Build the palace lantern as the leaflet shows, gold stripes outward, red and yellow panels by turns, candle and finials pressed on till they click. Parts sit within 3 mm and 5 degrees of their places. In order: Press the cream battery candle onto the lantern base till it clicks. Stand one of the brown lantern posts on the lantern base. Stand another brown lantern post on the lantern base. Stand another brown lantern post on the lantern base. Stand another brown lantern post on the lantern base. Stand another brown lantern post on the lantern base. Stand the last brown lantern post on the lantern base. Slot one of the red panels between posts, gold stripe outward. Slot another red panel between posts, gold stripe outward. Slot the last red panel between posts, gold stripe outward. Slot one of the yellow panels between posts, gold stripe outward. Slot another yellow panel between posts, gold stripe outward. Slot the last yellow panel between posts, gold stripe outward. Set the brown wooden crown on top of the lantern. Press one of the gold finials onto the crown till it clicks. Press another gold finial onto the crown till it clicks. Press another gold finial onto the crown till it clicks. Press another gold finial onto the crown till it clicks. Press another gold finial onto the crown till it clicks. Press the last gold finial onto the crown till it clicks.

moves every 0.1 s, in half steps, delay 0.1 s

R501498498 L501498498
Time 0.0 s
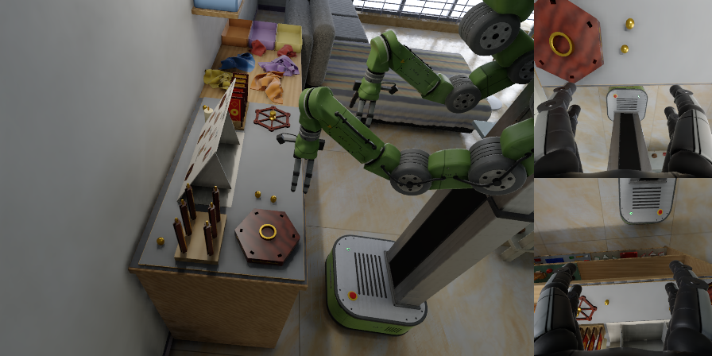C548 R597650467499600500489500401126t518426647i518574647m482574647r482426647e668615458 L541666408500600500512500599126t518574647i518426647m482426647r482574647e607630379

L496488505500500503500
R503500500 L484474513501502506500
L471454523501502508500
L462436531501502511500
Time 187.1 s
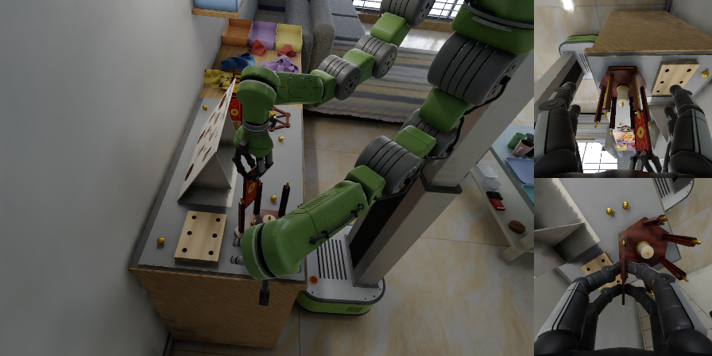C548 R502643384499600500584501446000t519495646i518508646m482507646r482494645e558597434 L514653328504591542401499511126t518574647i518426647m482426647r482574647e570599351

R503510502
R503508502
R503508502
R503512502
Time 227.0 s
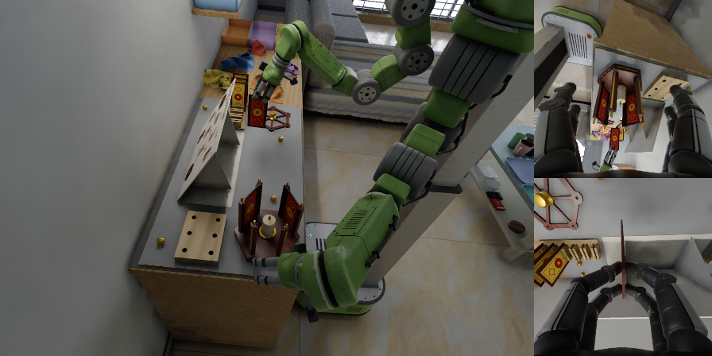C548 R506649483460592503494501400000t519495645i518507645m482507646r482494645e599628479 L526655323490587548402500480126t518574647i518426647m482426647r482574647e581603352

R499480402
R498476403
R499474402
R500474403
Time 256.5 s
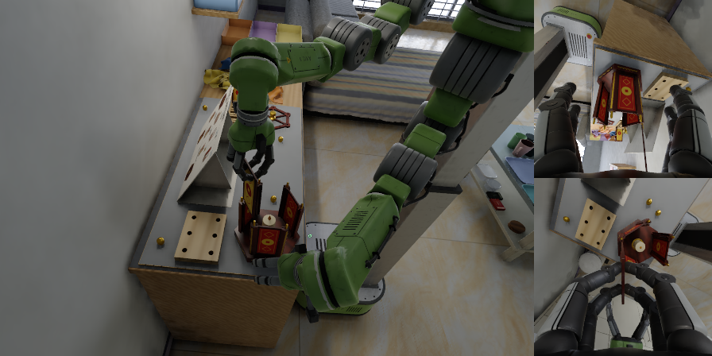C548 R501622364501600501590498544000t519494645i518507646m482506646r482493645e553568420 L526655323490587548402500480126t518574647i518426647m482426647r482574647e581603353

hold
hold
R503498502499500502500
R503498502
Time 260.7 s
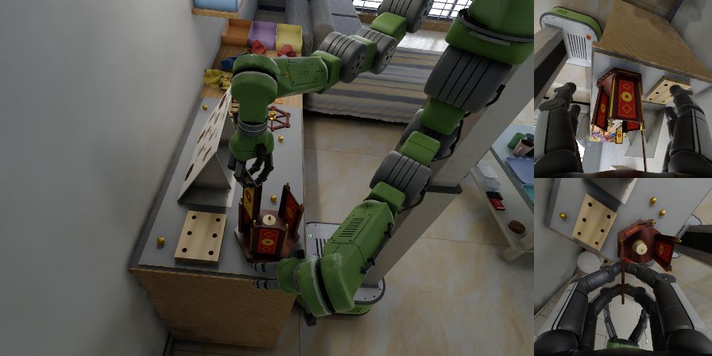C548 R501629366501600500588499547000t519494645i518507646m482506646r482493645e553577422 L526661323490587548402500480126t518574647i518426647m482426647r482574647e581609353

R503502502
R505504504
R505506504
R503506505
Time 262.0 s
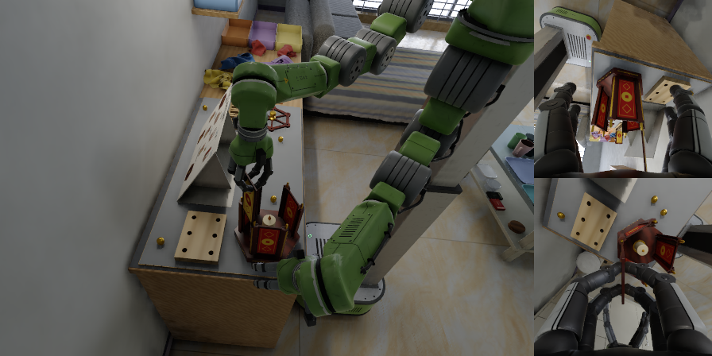C548 R501632366501600500588499547000t519494645i518507646m482506646r482493645e553580422 L526661323490587548402500480126t518574647i518426647m482426647r482574647e581609353

R505506504
R503508502
R502510504
R502510504
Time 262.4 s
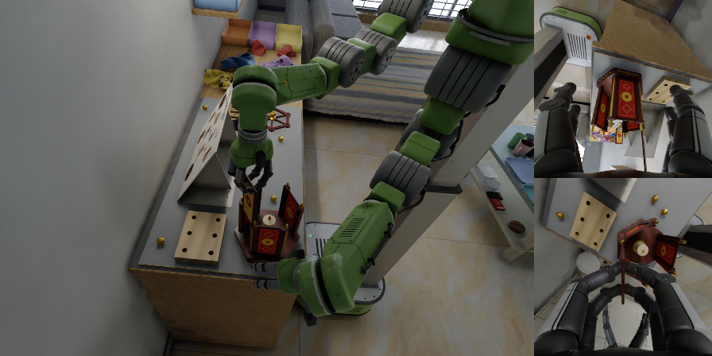C548 R501634366501600500588499547000t519495645i518507646m482506646r482493645e554580422 L526661323490587548402500480126t518574647i518426647m482426647r482574647e581609353

R505510504
R505508504500500500500
R505510504
R503510502
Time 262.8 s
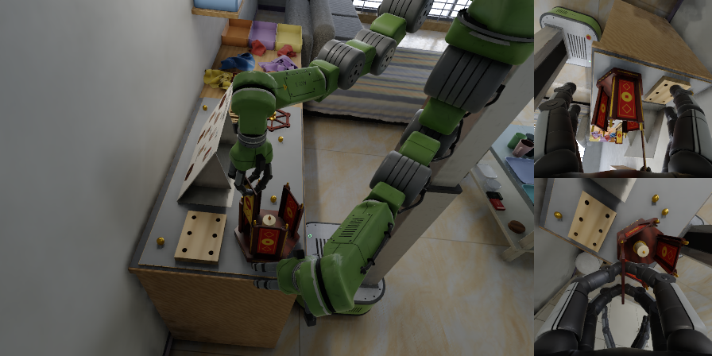C548 R501637366501600500588499547000t519495645i518507646m482506646r482493645e554582422 L526661323490587548402500480126t518574647i518426647m482426647r482574647e581609353

R503510502
R503508502
R505510504
R505510504
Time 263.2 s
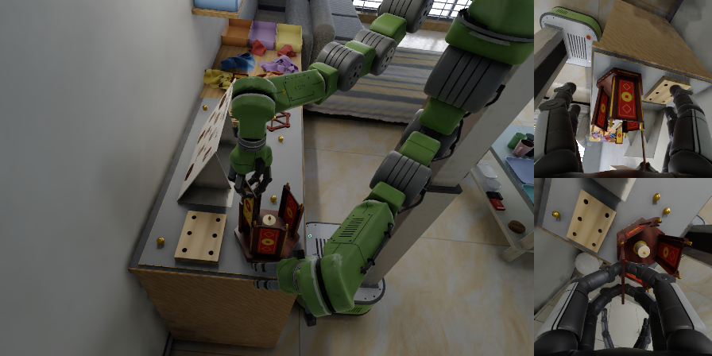C548 R501639366501600500588499547000t519495645i518507646m482506646r482493645e554583422 L526661323490587548402500480126t518574647i518426647m482426647r482574647e581609353

R502510504
R502510504
R503508502
R505508504
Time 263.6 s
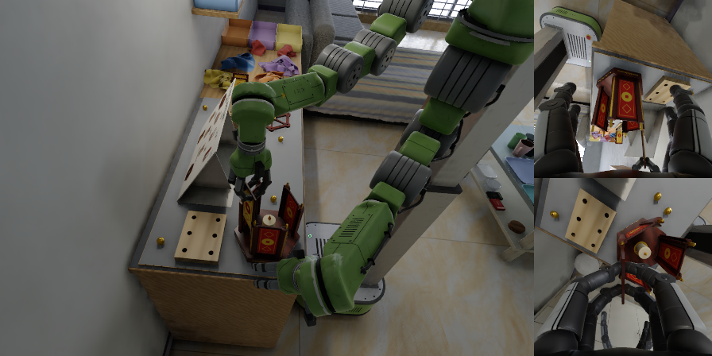C548 R501642366501600500588499547000t519495645i518507646m482506646r482493645e554585422 L526661323490587548402500480126t518574647i518426647m482426647r482574647e581609353

R505508504
R505510504
R503510502
R502510504
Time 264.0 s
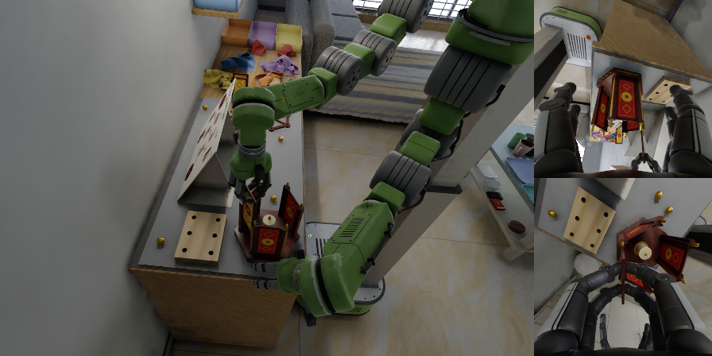C548 R501644366501600500588499547000t519495645i518507646m482506646r482493645e554586422 L526661323490587548402500480126t518574647i518426647m482426647r482574647e581609353

R502510504
R505510504
R505510504
R503510502
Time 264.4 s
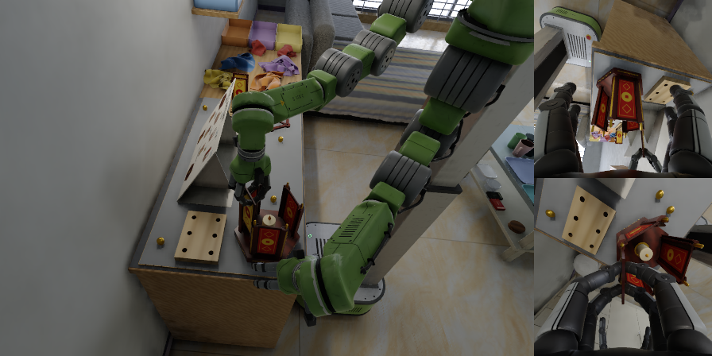C548 R501647366501600500588499547000t519495645i518507646m482506646r482493645e554587422 L526661323490587548402500480126t518574647i518426647m482426647r482574647e581609353

R503510502
R503508502
R503510505
R503510505
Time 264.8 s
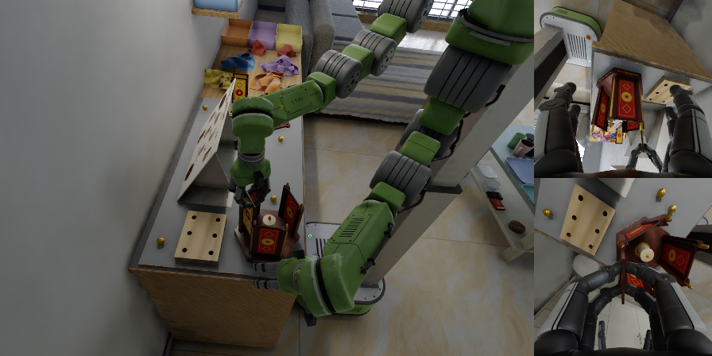C548 R501649366501600500588499547000t519495645i518507646m482506646r482493645e554588422 L526661323490587548402500480126t518574647i518426647m482426647r482574647e581609353

R505510504
R503508502
R503508502
R503508502
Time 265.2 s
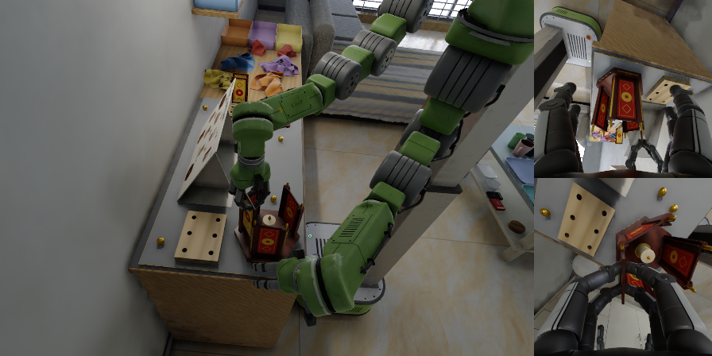C548 R501652366501600500588499547000t519495645i518507646m482506646r482493645e554590422 L526661323490587548402500480126t518574647i518426647m482426647r482574647e581609353

R505510504
R505510504
R503510502
R502508504
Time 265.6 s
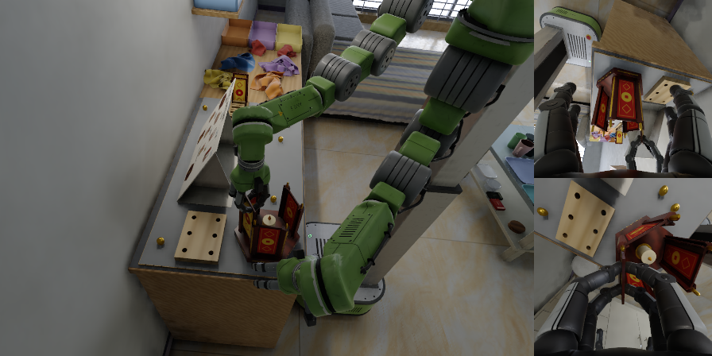C548 R501654366501600500588499547000t519495645i518507646m482506646r482493645e554591422 L526661323490587548402500480126t518574647i518426647m482426647r482574647e581609353

R503510505
R505510504
R503510502
R503508502
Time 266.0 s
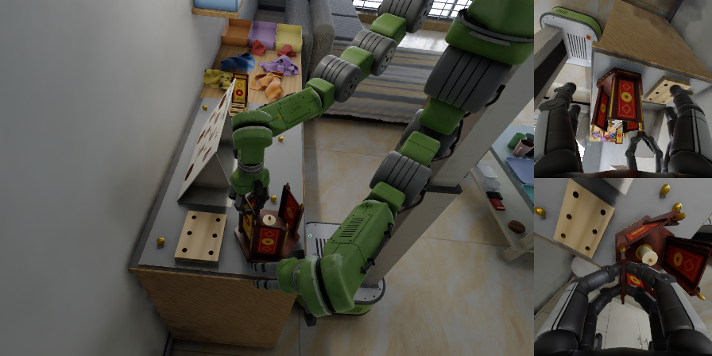C548 R501657366501600500588499547000t519495645i518507646m482506646r482493645e554591422 L526661323490587548402500480126t518574647i518426647m482426647r482574647e581609353

R505508504
R505510504
R503510502
R502508504
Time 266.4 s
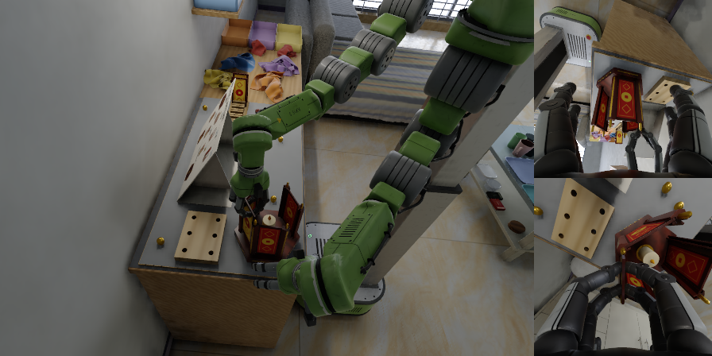C548 R501659366501600500588499547000t519495645i518507646m482506646r482493645e554592422 L526661323490587548402500480126t518574647i518426647m482426647r482574647e581609353

R503508505
R505510504
R503510502
R503508502
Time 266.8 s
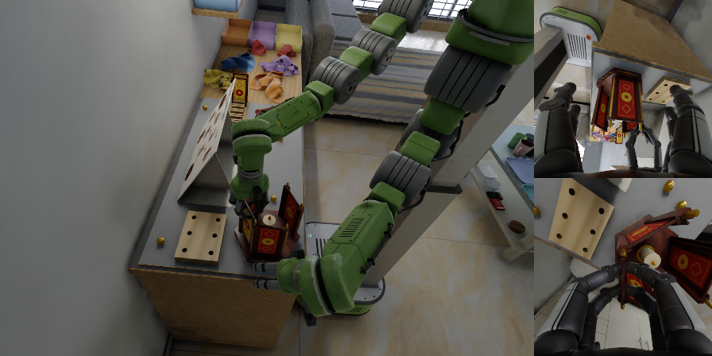C548 R501662366501600500588499547000t519495645i518507646m482506646r482493645e554593422 L526661323490587548402500480126t518574647i518426647m482426647r482574647e581609353

R505510504
R505508504
R505508504
R503508505
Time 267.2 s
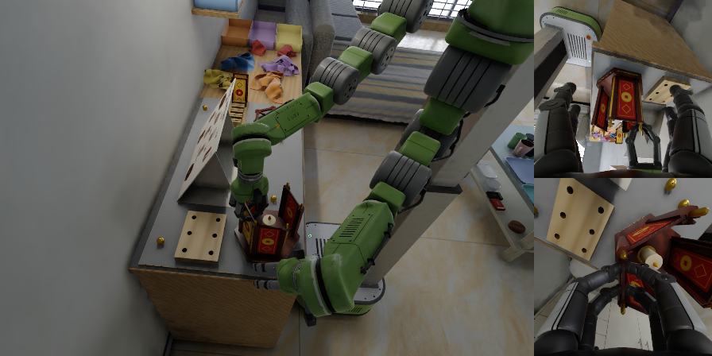C548 R501664366501600500588499547000t519495645i518507646m482506646r482493645e554593422 L526661323490587548402500480126t518574647i518426647m482426647r482574647e581609353

R502506504
R503502502
R505502504
hold
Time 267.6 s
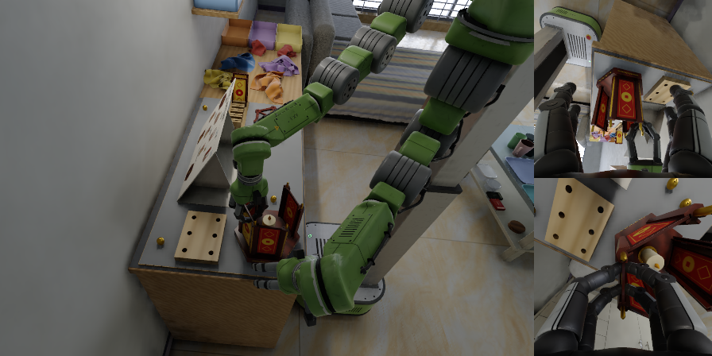C548 R501666366501600500588499547000t519495645i518507646m482506646r482493645e553593422 L526661323490587548402500480126t518574647i518426647m482426647r482574647e581609353

R503502505
R505504504
R505504504
R503498505
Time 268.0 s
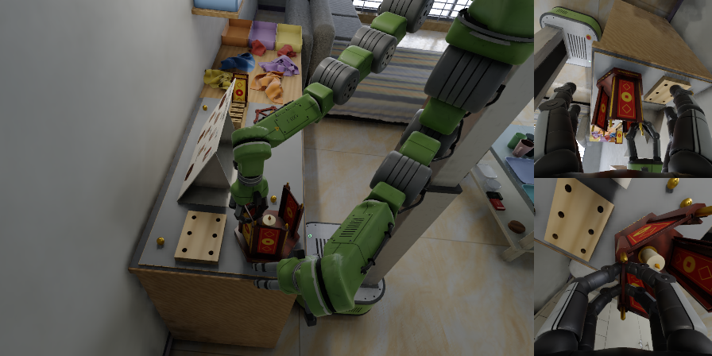C548 R501666366501600500588499547000t519495645i518507646m482506646r482493645e553593422 L527661323490587548402500480126t518574647i518426647m482426647r482574647e581609353

hold
R502498504
hold
hold
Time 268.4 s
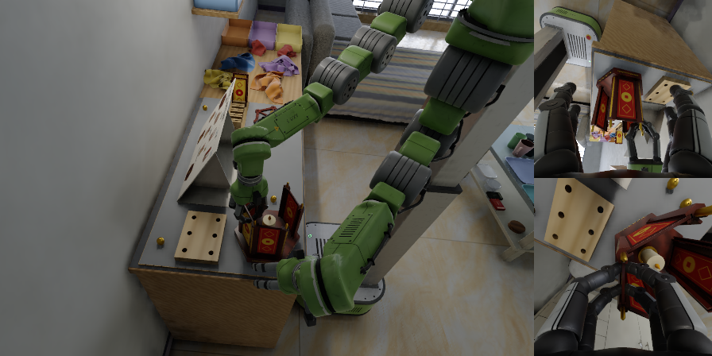C548 R501666366501600500588499547000t519495645i518507646m482506646r482493645e553593422 L526661323490587548402500480126t518574647i518426647m482426647r482574647e581609353

Rt500522487i500467479m500468479r500531480
Rt500507497i500489496m500489496r500510496
Rt500499500i500501500m500501500r500499500
Rt500499500
Rt500499499i500501499m500501499r500499499
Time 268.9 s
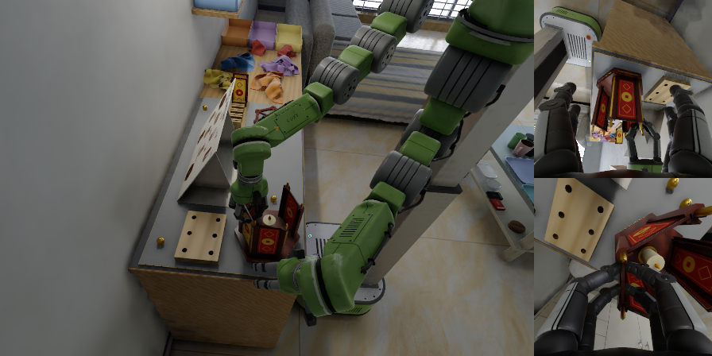C548 R501666366501600500588499547000t519492646i518509646m482508647r482491646e553593422 L527661323490587548402500480126t518574647i518426647m482426647r482574647e581609353

Rt500499499i500502499m500502499r500499499
Rt500496500i500504500m500506500r500496500
Rt500494501i500505501m500507501r500495501
Rm500505501r500495501
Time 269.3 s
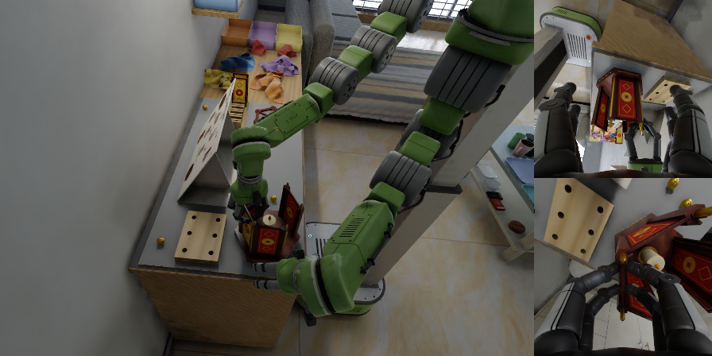C548 R501666366501600500588499547006t519489646i518512646m482511646r482488645e553593422 L526661323490587548402500480126t518574647i518426647m482426647r482574647e581609353

Rr500498501
hold
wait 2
R505474504
R503450505
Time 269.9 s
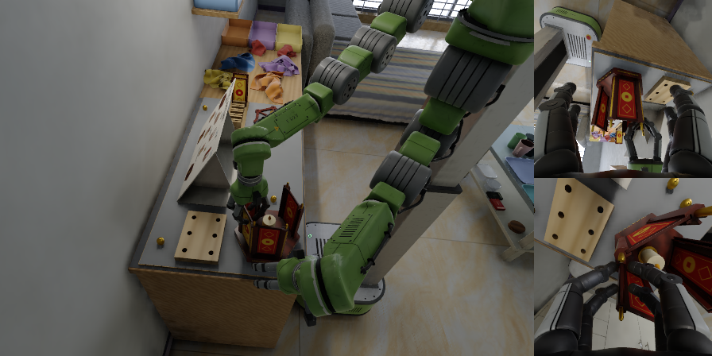C548 R501666366501600500588499547013t519486647i518515647m482515647r482485647e553593422 L526661323490587548402500480126t518574647i518426647m482426647r482574647e581609353

R506426515500504500500
R508418529500510500500
R508438557500520500500
R510472584501530498500
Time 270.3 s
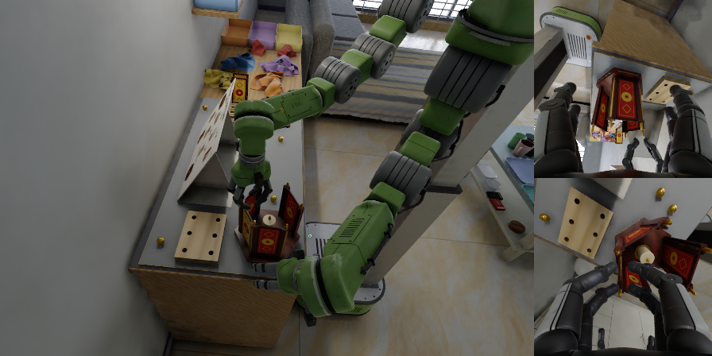C548 R501650369500600499590500543013t519485647i518515647m482515647r482485647e555594425 L526661323490587549402500480126t518574647i518426647m482426647r482574647e581609353

R511494598501534498500
R510498600501534498500
R510500597503536500500
R509500594503536500500
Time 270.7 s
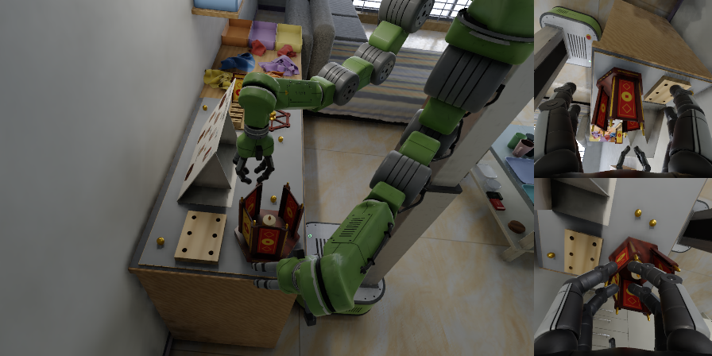C548 R503648390500600498598501519013t519485647i518515647m482515647r482485647e560603438 L526661324490587549402500480126t518574647i518426647m482426647r482574647e581609353

R512500594503536500500
R515500594502536497500
R514500595502536497500
R511500596501534498500
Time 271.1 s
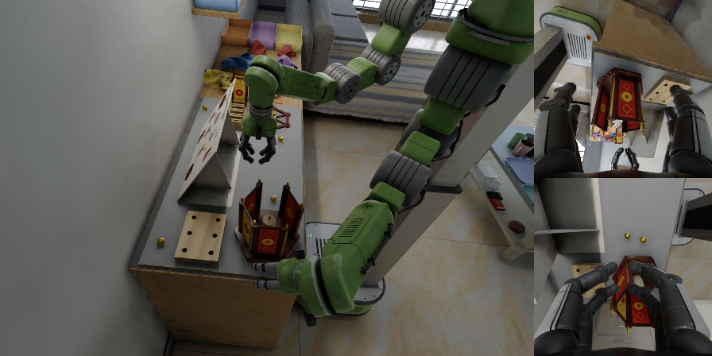C548 R505648409499600498600501493013t519485647i518515647m482515647r482485647e566609450 L526661323490587549402500480126t518574647i518426647m482426647r482574647e581609353

R508500593503534500500
R506500592503536500500
R505500591501536498500
R503502592501536498500
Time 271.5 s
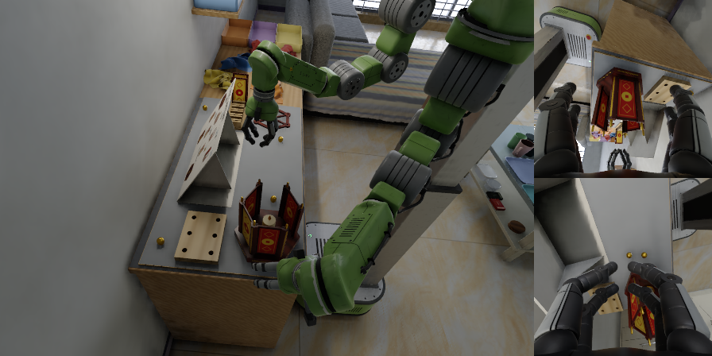C548 R507648428498600499595501468013t519485647i518515647m482515647r482485647e572612460 L526661324490587549402500480126t518574647i518426647m482426647r482574647e581609353

R503506589501536498500
R503508587501536498500
R504510582501534498500
R507510582501534498500
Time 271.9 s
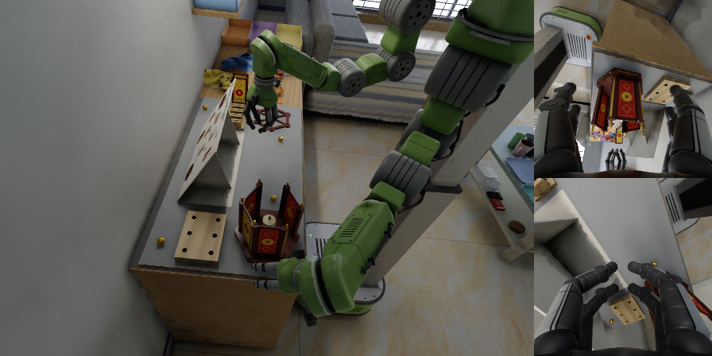C548 R507649447499600499583500444013t519485647i518515647m482515647r482485647e576614468 L526661323490587549402500480126t518574647i518426647m482426647r482574647e581609353

R507508585501536498500
R504506588501536498500
R503506587501534498500
R503508587503534500500
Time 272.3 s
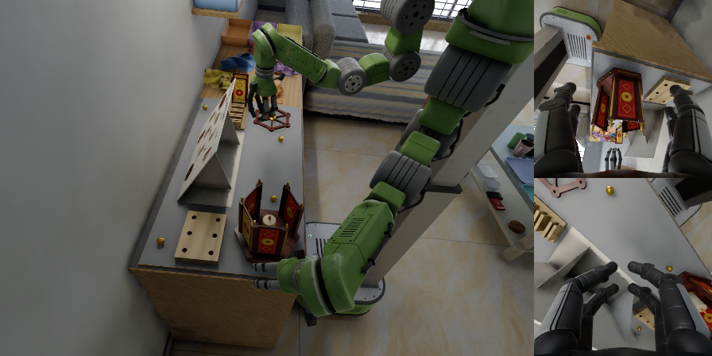C548 R508651464499600499566500425013t519485647i518515647m482515647r482485647e579616474 L527661323490587548402500480126t518574647i518426647m482426647r482574647e581609352

R502506588502534501500
R502502591500534500500
R504504598500532500500
R503506602502530501500
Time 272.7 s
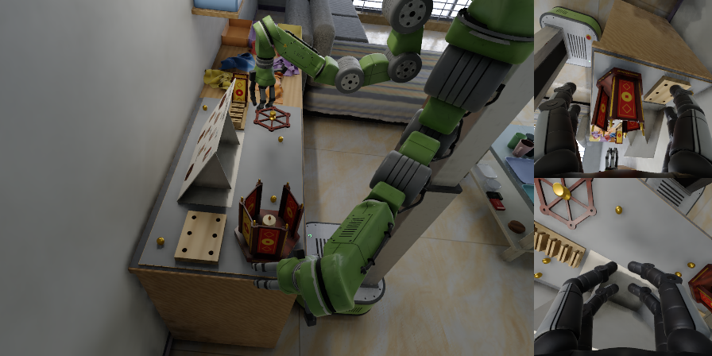C548 R508652483499600499545499411013t519485647i518515647m482515647r482485647e580618480 L526661323490587548402500480126t518574647i518426647m482426647r482574647e581609352

R501506605503526500500
R497504607501524498500
R495504606500524500500
R495506606502526501500
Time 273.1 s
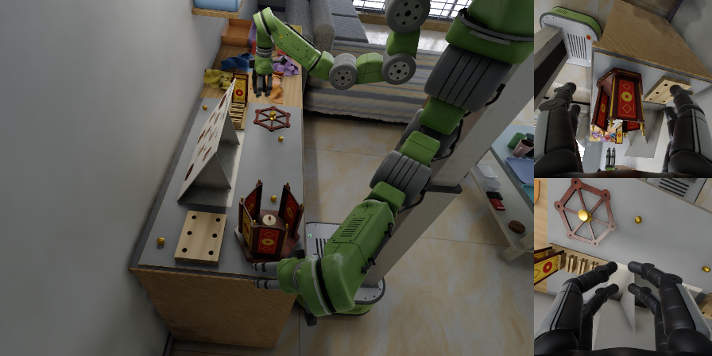C548 R508653506499600499527499404013t519485647i518515647m482515647r482485647e578618486 L527661324490587548402500480126t518574647i518426647m482426647r482574647e581609352

R494508607502526501500
R493508609502524501500
R494508610503524500500
R493506609503524500500
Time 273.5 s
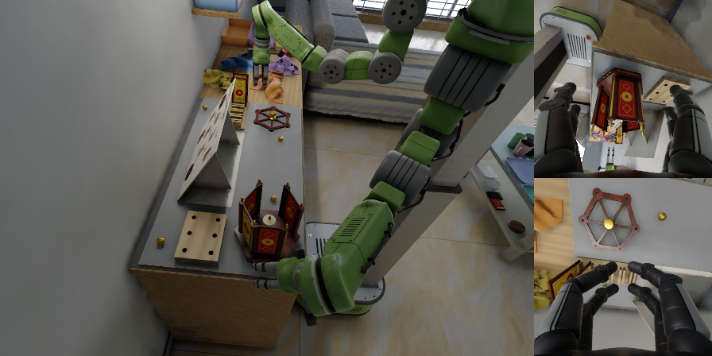C548 R506655529499600499508499400013t519485647i518515647m482515647r482485647e572619495 L526661324490587548402500480126t518574647i518426647m482426647r482574647e581609352

R477508597502522501500
R458510584502516501500
R433514565502508501500
R415514550
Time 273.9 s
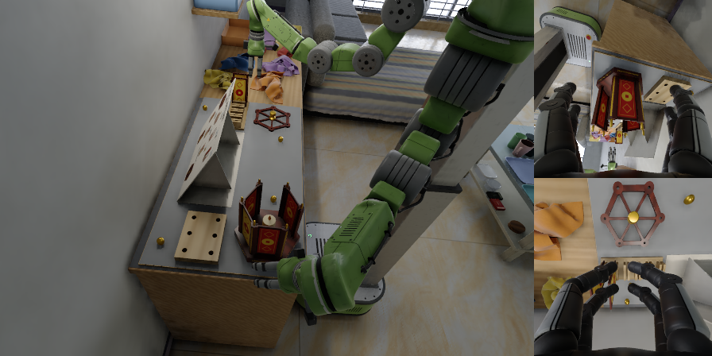C548 R500658549500600499494499400013t519485647i518515647m482515647r482485647e563616507 L527661324490587548402500480126t518574647i518426647m482426647r482574647e581609352

R421512532
R442508518
R469504506
hold
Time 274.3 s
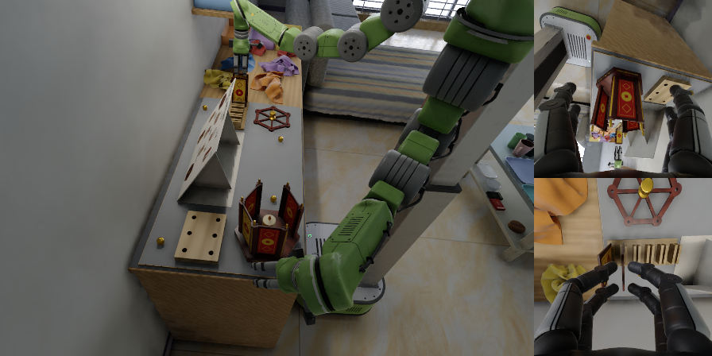C548 R485661555501600499494499400013t519485647i518515647m482515647r482485647e550608515 L526661324490587548402500480126t518574647i518426647m482426647r482574647e581609353

R501498496502500504500
Re501466496
hold
hold
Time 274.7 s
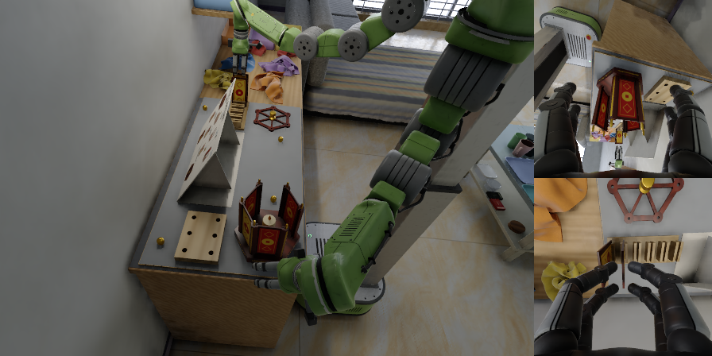C548 R484661555499600500494500400013t519485647i518515647m482515647r482485647e549608515 L527661324490587548402500480126t518574647i518426647m482426647r482574647e581609353

hold
R501498498
R501498496
Re497462498
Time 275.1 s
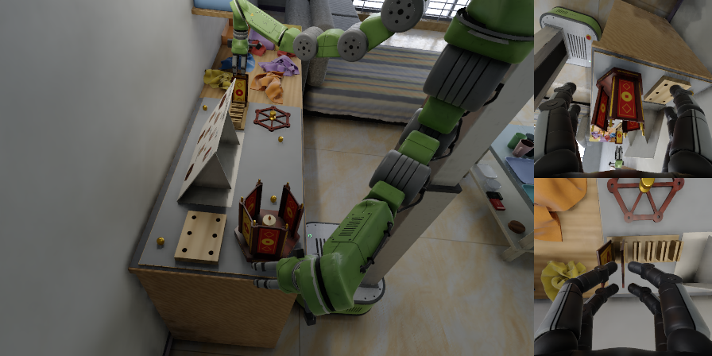C548 R484661555499600500494500400013t519485647i518515647m482515647r482485647e549609515 L526661324490587548402500480126t518574647i518426647m482426647r482574647e581609353

hold
hold
R503506500
R503514500
R503522500
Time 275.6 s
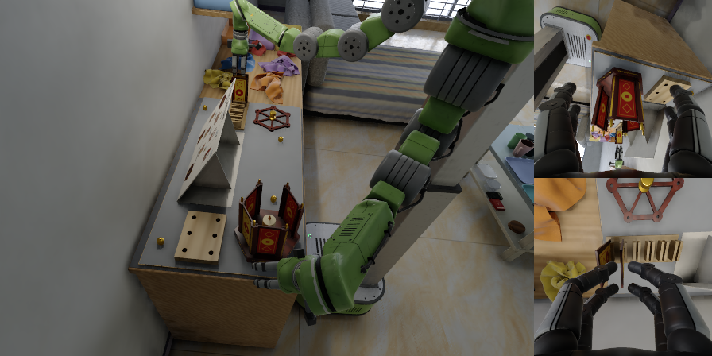C548 R484661555499600500494500400013t519485647i518515647m482515647r482485647e549609514 L526661324490587548402500480126t518574647i518426647m482426647r482574647e581609353

R503528500
R505528497
R505526497
R505518497
